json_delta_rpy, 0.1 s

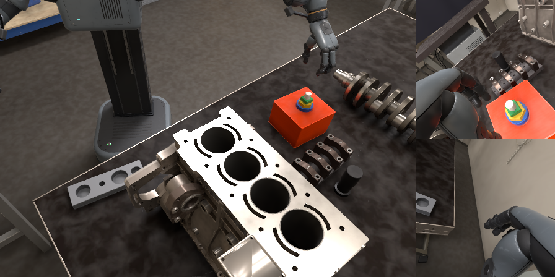R 542 -251 947, 0 0 -100, 100 0 0, 96, tips 17 -13 122, 29 106 123, 6 107 125, -18 107 121. L 428 712 946, 3 -4 -100, -90 -44 -1, 52, tips 16 -12 124, 27 -81 125, 6 -81 124, -13 -40 67. Camera 1214 274 1568, -63 8 -77, 10 100 3

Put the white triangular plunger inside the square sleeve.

{"done": true}
